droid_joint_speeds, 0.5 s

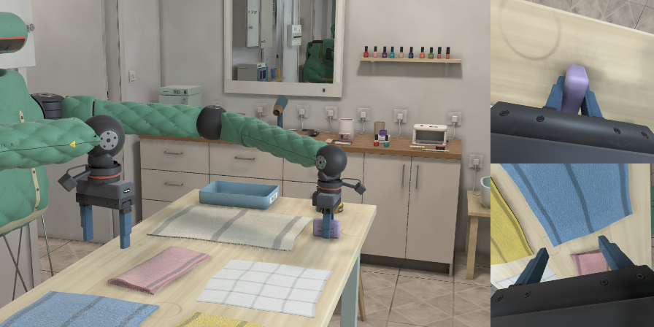R joints 105 68 -100 116 97 -91 -33, 678 -391 161, 0 0 -100, -99 16 0, 85. L joints 87 28 -93 60 90 -85 -149, 1016 225 14, -1 0 -100, -2 -100 0, 25. Torso joints 634. Camera 1322 -1441 582, -31 93 -21, 95 32 0

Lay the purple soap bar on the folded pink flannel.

[0.00, 0.00, 0.00, 0.00, 0.00, 0.01, 0.00, 0.23, 0.00, 0.00, 0.00, 0.00, 0.00, 0.01, 0.00, 1.00, 0.000]
